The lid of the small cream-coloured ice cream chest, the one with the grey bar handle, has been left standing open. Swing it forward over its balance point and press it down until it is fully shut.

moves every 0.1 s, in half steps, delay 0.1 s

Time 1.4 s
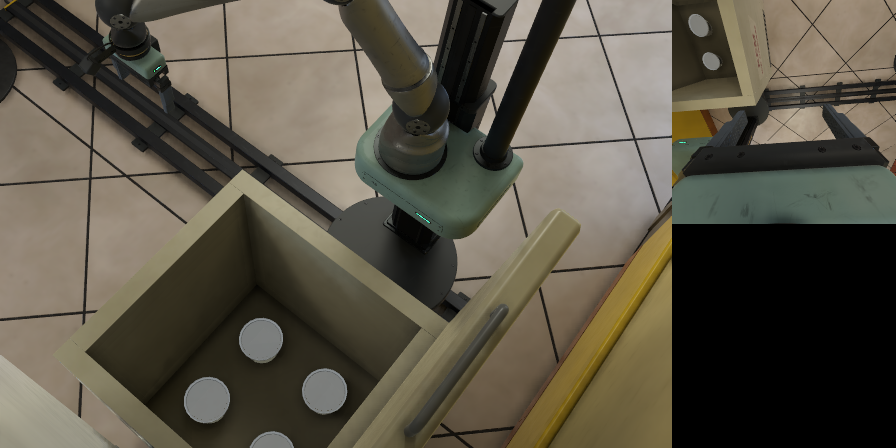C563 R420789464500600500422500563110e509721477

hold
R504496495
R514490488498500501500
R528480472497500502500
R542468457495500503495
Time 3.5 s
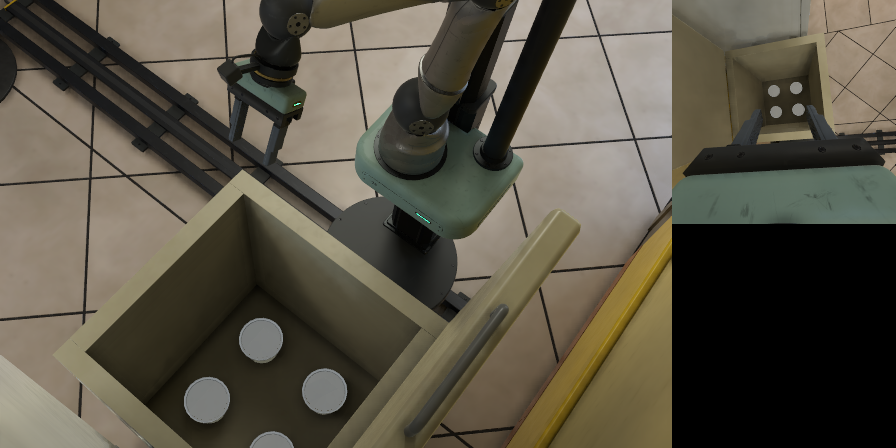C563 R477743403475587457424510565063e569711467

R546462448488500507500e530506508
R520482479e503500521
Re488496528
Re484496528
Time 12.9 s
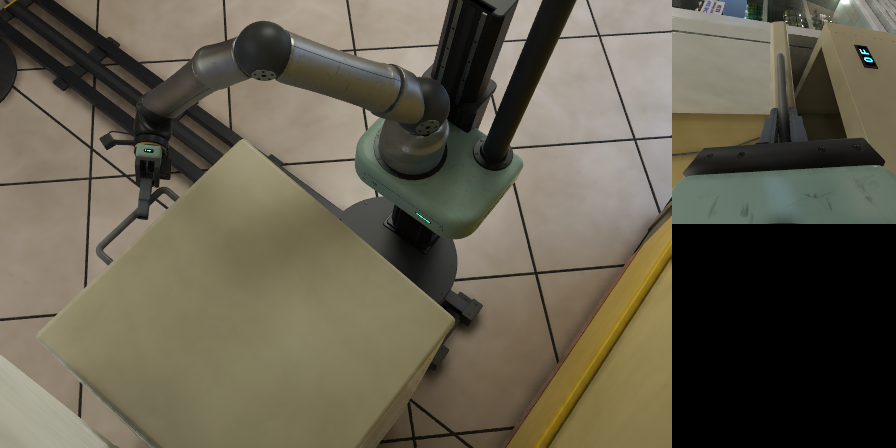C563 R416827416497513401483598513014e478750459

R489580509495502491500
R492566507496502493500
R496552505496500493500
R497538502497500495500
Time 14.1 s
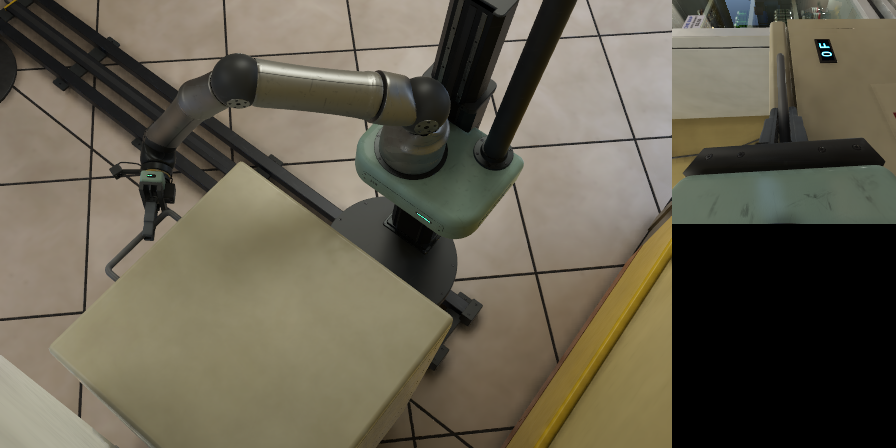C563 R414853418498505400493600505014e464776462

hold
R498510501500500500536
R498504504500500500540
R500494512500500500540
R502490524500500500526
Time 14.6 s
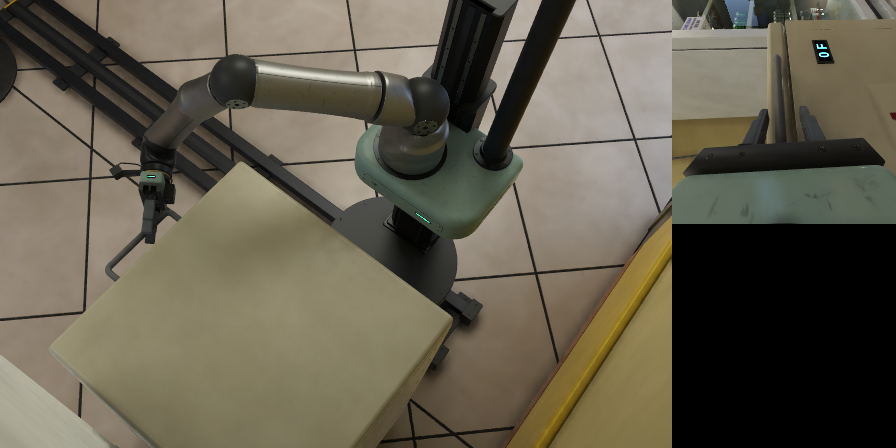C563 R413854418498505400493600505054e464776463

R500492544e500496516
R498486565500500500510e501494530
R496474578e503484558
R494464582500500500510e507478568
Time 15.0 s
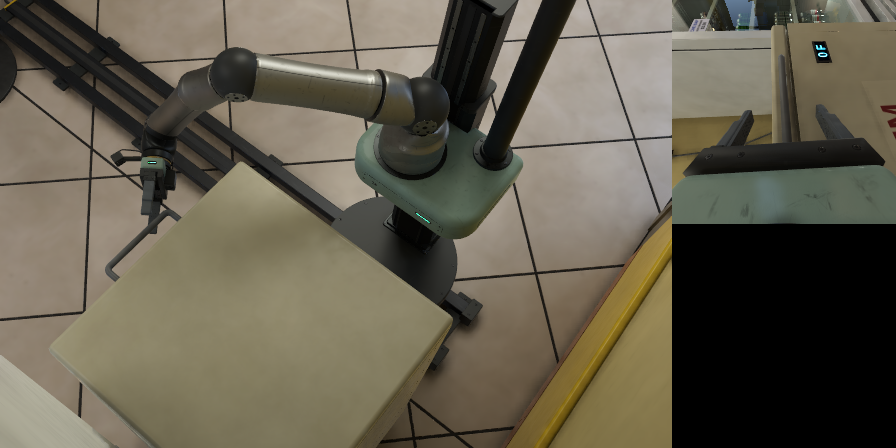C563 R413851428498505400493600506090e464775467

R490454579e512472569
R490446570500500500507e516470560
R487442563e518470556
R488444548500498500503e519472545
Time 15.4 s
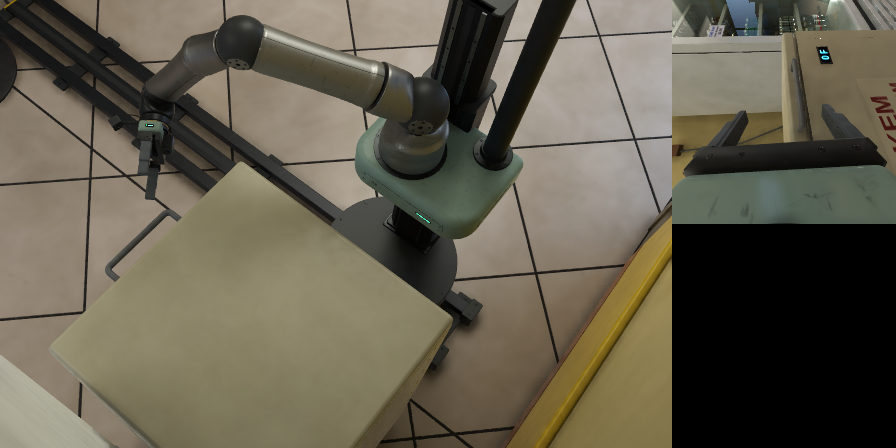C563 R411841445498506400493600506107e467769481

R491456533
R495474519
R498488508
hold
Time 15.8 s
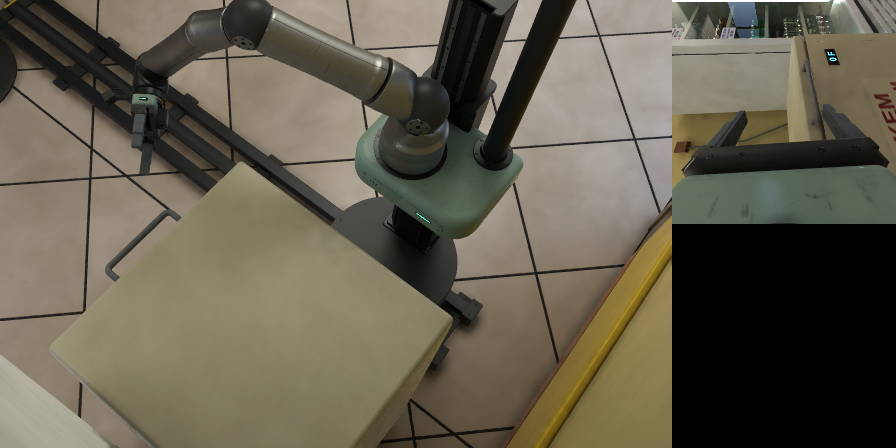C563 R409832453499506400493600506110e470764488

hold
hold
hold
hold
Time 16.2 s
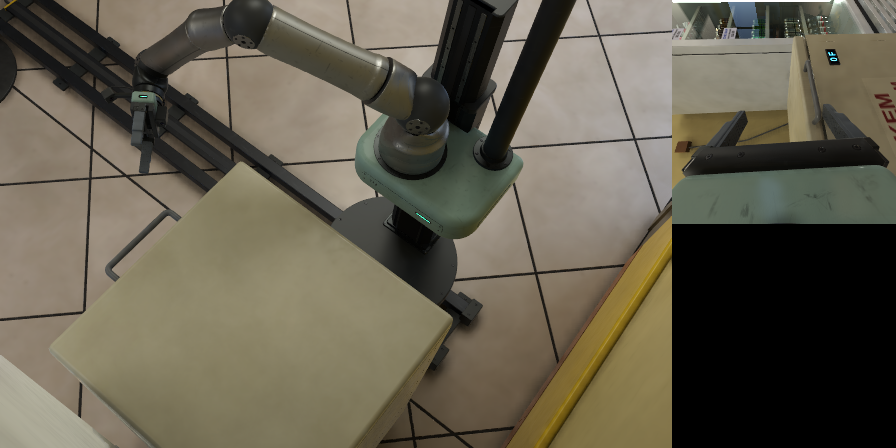C563 R409831453499506400493600506110e470764488

hold
hold
hold
hold
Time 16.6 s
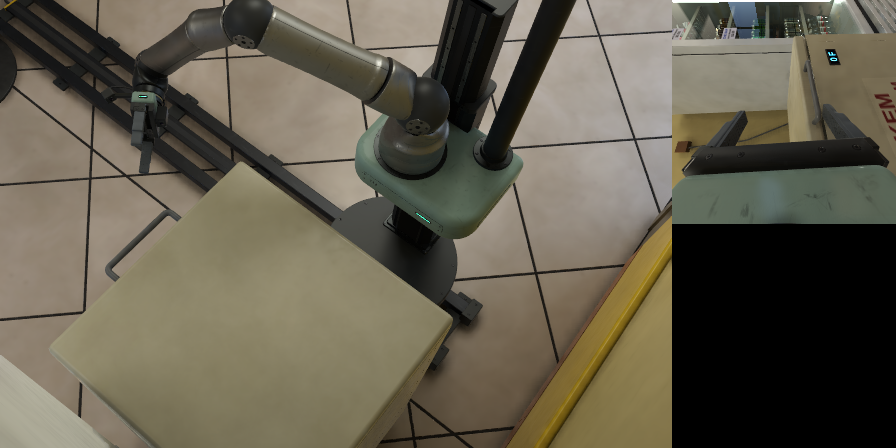C563 R409831453499506400493600506110e470764488

done
